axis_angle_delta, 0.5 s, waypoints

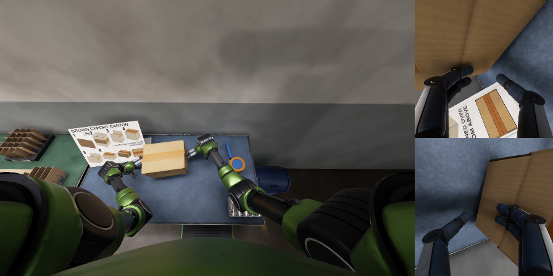R 526 111 83, -8 64 -76, -50 64 59, 44, tips 0 -33 146, 12 31 147, -12 27 146. L 487 422 79, 63 -61 -47, -21 45 -87, 42, tips 0 31 146, 12 -26 146, -12 -30 147. Base. Head 0 57. Camera 104 2 960, 54 0 -84, 0 -100 0

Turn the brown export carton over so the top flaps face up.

right position: 0.5 -0.6 6.5; rotation: -0.17 0.16 0.97 0.5; gripper: 5.0; thumb: 0.0 -0.1 0.0; index: 0.0 0.0 0.0; middle: 0.0 1.3 0.1
left position: 0.3 -1.1 6.6; rotation: -0.48 -0.08 -0.87 0.2; gripper: 4.8; thumb: 0.0 -0.1 0.0; index: 0.0 -1.2 0.2; middle: 0.0 0.0 0.0
base: 0.0 0.0 0.0
head: 0.2 0.0
